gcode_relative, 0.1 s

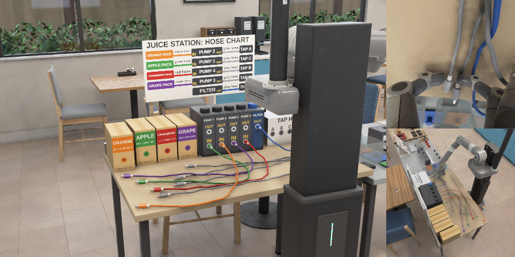R 431 -368 805, 7 -11 -99, 98 20 5, 21, tips 0 -24 158, 30 124 157, 0 21 158, -30 124 157. Base. Camera -1181 764 1508, 92 -28 -29, -30 -96 -2

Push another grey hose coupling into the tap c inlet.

G91 G1 X0.0 Y0.0 Z0.0 A0.0 B0.0 C0.0 S18.9
